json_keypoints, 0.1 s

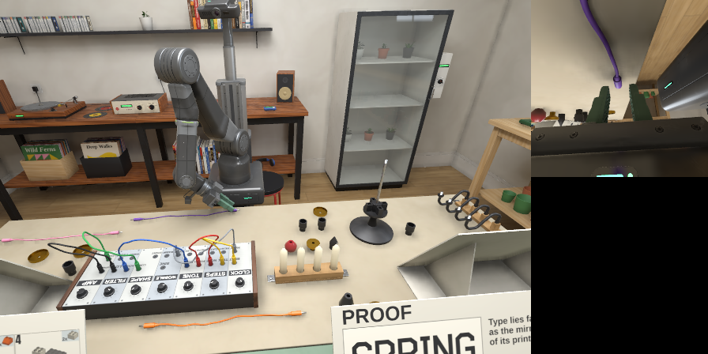R 255 -10 28, -6 70 -71, -100 -9 0, 26. Base. Camera 1167 92 668, -87 4 -49, 5 100 -2
{"arm": {"points": [262.2, -94.8, 113.3, 277.9, -8.2, 28.4, 231.9, -12.1, 28.5]}, "base": [0.0, 0.0, 0.000]}

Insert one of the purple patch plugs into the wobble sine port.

{"arm": {"points": [262.7, -91.0, 103.5, 278.5, -4.6, 18.5, 232.5, -8.6, 18.5]}, "base": [0.0, -0.2, 0.000]}
